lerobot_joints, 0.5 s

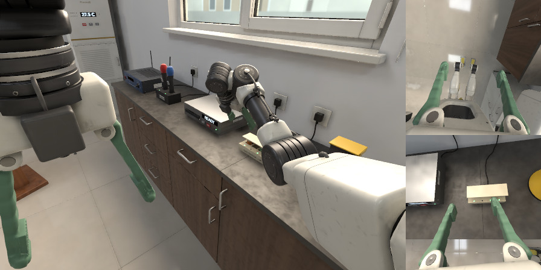R joints 95 26 2 58 -58 -115 -66, 728 -635 179, 6 -58 -81, -99 -10 0, 90. L joints 167 -3 -91 92 -84 44 -172, 431 -47 352, 0 0 -100, 0 -100 0, 124. Torso joints 353. Camera 217 -54 566, 69 -52 -51, -60 -80 0
{"right_j1.pos": 94.7, "right_j2.pos": 25.7, "right_j3.pos": 1.8, "right_j4.pos": 57.9, "right_j5.pos": -58.3, "right_j6.pos": -114.6, "right_j7.pos": -65.6, "right_grip.pos": 73, "left_j1.pos": 167.3, "left_j2.pos": -3.2, "left_j3.pos": -90.9, "left_j4.pos": 92.4, "left_j5.pos": -83.7, "left_j6.pos": 43.6, "left_j7.pos": -172.2, "left_grip.pos": 100, "t1.pos": 352.7}

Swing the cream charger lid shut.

{"right_j1.pos": 94.6, "right_j2.pos": 25.4, "right_j3.pos": 2.2, "right_j4.pos": 58.3, "right_j5.pos": -58.5, "right_j6.pos": -115.2, "right_j7.pos": -65.6, "right_grip.pos": 73, "left_j1.pos": 167.3, "left_j2.pos": -3.2, "left_j3.pos": -90.9, "left_j4.pos": 92.5, "left_j5.pos": -83.7, "left_j6.pos": 43.6, "left_j7.pos": -172.1, "left_grip.pos": 100, "t1.pos": 352.8}
